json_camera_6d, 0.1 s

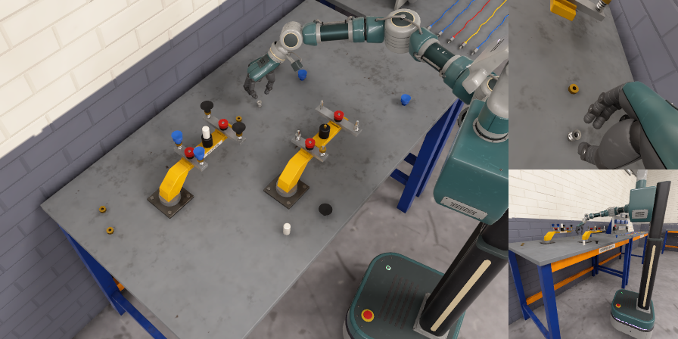R 21 -254 1691, 1 58 81, -95 25 -16, 25, tips 15 27 125, 23 66 125, 6 67 125, -10 40 66, -21 39 59. Base. Camera 2155, -2 -58 -82
{"arm": {"position": [0.021, -0.254, 1.691], "rotation": [0.298, 0.775, -0.557, -0.955, 0.249, -0.165], "gripper": 0.025, "thumb": [0.015, 0.027, 0.125], "index": [0.023, 0.066, 0.125], "middle": [0.006, 0.067, 0.125], "ring": [-0.010, 0.040, 0.066], "little": [-0.021, 0.039, 0.059]}, "base": [0.000, 0.000, 0.000]}

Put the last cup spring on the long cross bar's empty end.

{"arm": {"position": [0.019, -0.248, 1.698], "rotation": [0.298, 0.775, -0.557, -0.954, 0.249, -0.164], "gripper": 0.025, "thumb": [0.015, 0.027, 0.124], "index": [0.023, 0.067, 0.125], "middle": [0.007, 0.067, 0.125], "ring": [-0.010, 0.040, 0.066], "little": [-0.021, 0.039, 0.060]}, "base": [0.000, 0.000, 0.000]}
